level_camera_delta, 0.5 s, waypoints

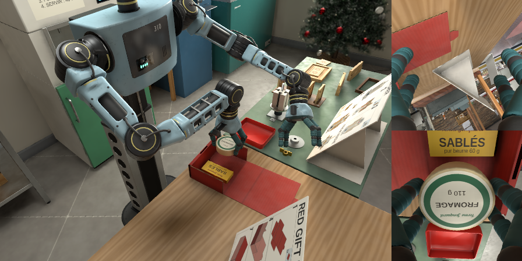R 76 648 680, 0 100 0, -82 0 57, 71, tips 19 -43 131, 19 44 131, -19 43 132, -19 -43 131. L 316 621 643, -7 68 -73, 72 -47 -51, 98, tips 18 58 131, 19 -57 131, -19 -57 131, -19 57 131. Base. Camera 1578, -4 65 76, 100 6 0

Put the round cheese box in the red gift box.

R504563507500501499485t499511499i500480498m500480499r500519499 L500500500500500500501t500500500i500500500m500500500r500500500 B500500500
